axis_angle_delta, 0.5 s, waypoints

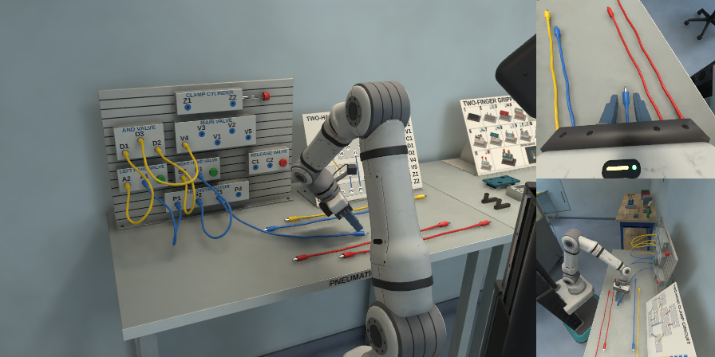R 170 -439 40, -60 -22 -77, -34 94 0, 27. Base. Camera 149 679 606, 22 -90 -37, -97 -24 0

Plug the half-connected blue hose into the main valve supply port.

position: -0.5 -0.2 -2.4; rotation: 0.52 0.76 0.39 0.2
